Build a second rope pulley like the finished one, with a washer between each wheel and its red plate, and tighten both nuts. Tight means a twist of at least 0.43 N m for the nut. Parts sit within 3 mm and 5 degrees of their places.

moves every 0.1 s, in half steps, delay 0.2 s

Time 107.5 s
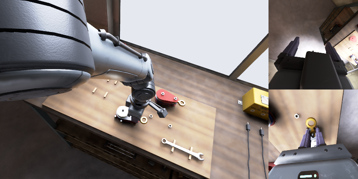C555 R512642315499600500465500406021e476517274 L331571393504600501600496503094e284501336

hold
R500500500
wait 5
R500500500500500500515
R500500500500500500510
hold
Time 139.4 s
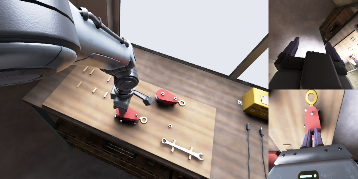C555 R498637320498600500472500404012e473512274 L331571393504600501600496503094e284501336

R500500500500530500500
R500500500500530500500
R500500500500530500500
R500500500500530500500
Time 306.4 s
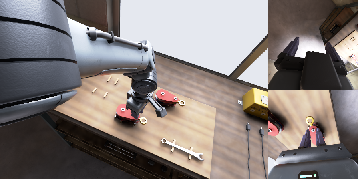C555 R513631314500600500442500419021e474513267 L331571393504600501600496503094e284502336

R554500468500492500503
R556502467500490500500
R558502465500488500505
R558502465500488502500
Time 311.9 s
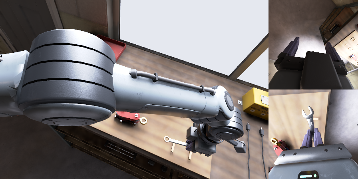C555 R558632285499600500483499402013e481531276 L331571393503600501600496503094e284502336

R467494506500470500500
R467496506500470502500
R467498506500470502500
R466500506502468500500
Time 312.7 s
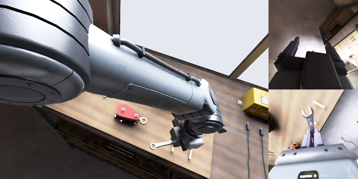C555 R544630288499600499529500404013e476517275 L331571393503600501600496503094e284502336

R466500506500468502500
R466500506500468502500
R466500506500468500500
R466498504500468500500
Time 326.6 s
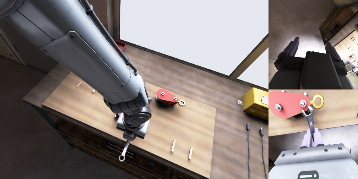C555 R506639296500600498594499467013e467503284 L331571393504600501600496503094e284502336

R499498496
R498498491
R494498490
R492498492500498500500
R486498498500496500500
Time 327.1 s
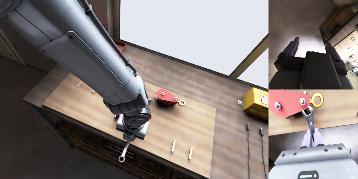C555 R505639295500600499594499467013e466502284 L331571393504600501600496503094e284502336

R480498505500496500500
R477500511500496500500
R479500511500494500500
R477500511500494500500
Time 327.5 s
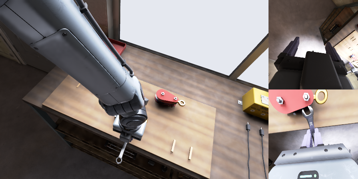C555 R501639295500600499595499470013e465501284 L331571393503600501600496503094e284502336

R477500511500494500500
R477500509500494500500
R481500510500494500500
R484500513
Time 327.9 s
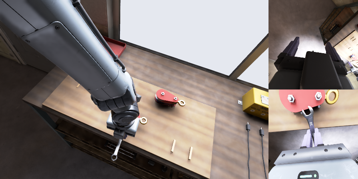C555 R496639297500600499597499474013e464499285 L331571393503600501600496503094e284502336

R490500516
R496500516
R499500512
R500500506
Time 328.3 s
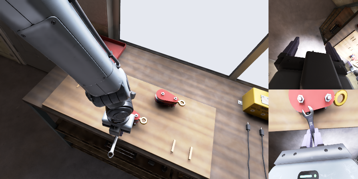C555 R493639300500600499597499476013e464499286 L331571393503600501600496503094e284502336

hold
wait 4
R501498502
hold
R501498502
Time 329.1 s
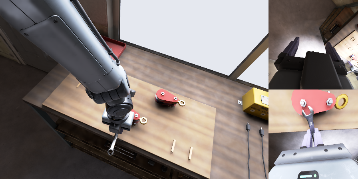C555 R493639301500600499597499476013e464499286 L331571393504600501600496503094e284502336

R500500502
R499500504
R499500504
R501500504
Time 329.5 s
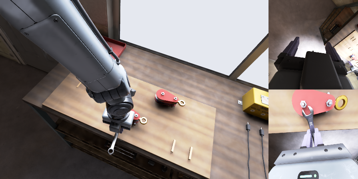C555 R494639302500600499597499476013e464499286 L331571393504600501600496503094e284502336

R501500504
R500500506
R500498506
R500498506
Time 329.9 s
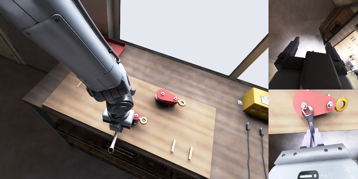C555 R494639303500600499597499476013e464500287 L331571393504600501600496503094e284502336

R500500506
R500500506
R500500506
hold
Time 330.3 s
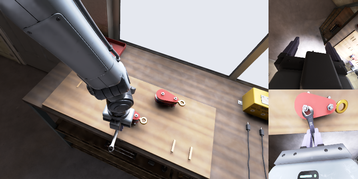C555 R494639304500600499597499476013e464500287 L331571393503600501600496503094e284502336

R501498504
R501498504
R501498504
R501500504
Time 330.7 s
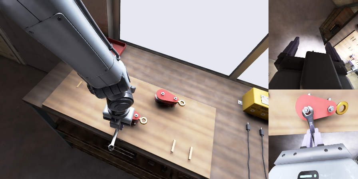C555 R494639305500600499597499476013e464500287 L331571393503600501600496503094e284502336

hold
hold
hold
hold
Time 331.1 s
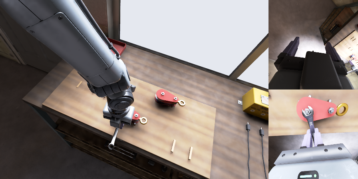C555 R494639306500600499597499476013e464500287 L331571393503600501600496503094e284502336

R500500502500502500500
R498500501500504500500
R498500501500504500500
hold
R500498500500502500500
R498498500500504500500
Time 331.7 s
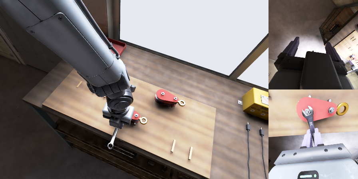C555 R493639306500600499597499474013e464500287 L331571393503600501600496503094e284502336

hold
R500500500500502500500
R498500501500504500500
hold
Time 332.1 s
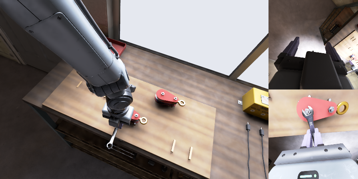C555 R493639306500600499596499472013e464500287 L331571393504600501600496503094e284502336

R500500500500502500500
R500500500500502500500
R498500501500504500500
hold
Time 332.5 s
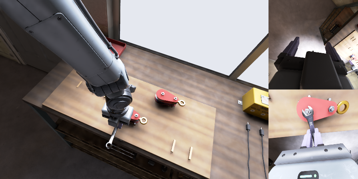C555 R493639306500600499595499470013e464500287 L331571393503600501600496503094e284502336

R498500501500504500500
hold
R500500502500504500500
R498500501500506500500e499500506
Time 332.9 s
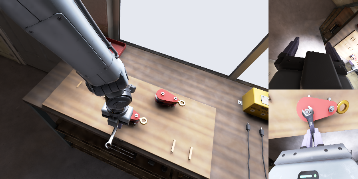C555 R493639306500600498595499469013e464500287 L331571393504600501600496503094e284502336

hold
hold
R498500501500504500500
hold
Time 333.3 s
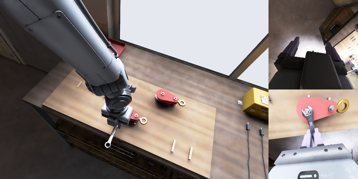C555 R492639307500600498595499468013e464500287 L331571393504600501600496503094e284502336

R498500501500504500500
hold
R498500501500504500500
hold
R498500501500506500500
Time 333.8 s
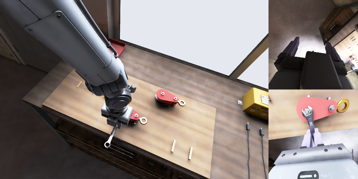C555 R492639307500600498594499467013e464500287 L331571393504600501600496503094e284502336

hold
R498500501500506500500
hold
hold
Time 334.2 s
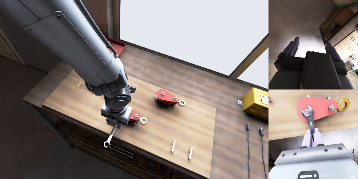C555 R492639307500600498594499465013e464500287 L331571393504600501600496503094e284502336

hold
hold
R500500502500504500500
hold
hold
R498500501500506500500
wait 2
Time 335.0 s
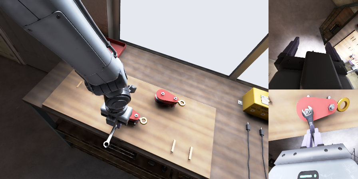C555 R492639307500600498593499463013e464500287 L331571393504600501600496503094e284502336

hold
hold
R498500501500504500500
R498500501500506500500
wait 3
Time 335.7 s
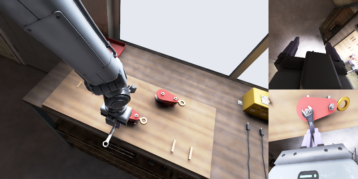C555 R491639307500600498592499462013e464499287 L331571393504600501600496503094e284502336

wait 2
R500500502500502500500
R500500500500500500500
R502500500500498500500
R502500500500496500500
R504500499500494500500
R504500499500494500500
R502500500500496500500
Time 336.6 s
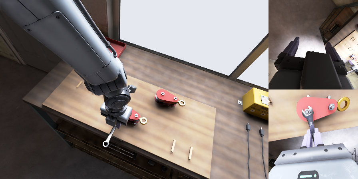C555 R492639307500600498593499464013e464500287 L331571393504600501600496503094e284502336

R502498500500496500500
hold
hold
R500500500
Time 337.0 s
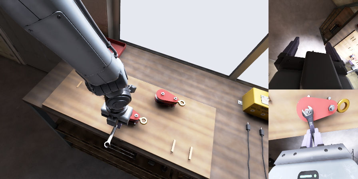C555 R492639307500600498594499467013e464500287 L331571393504600501600496503094e284502336

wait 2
R500500498
R501500496
R500500494
R500500492
R501498490
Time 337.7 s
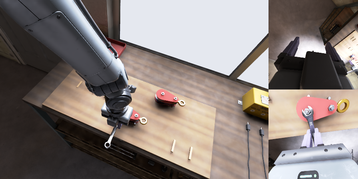C555 R492639306500600498594500467013e464500287 L331571393504600501600496503094e284502336

R499498489
R499500487
R499500487
R501500490
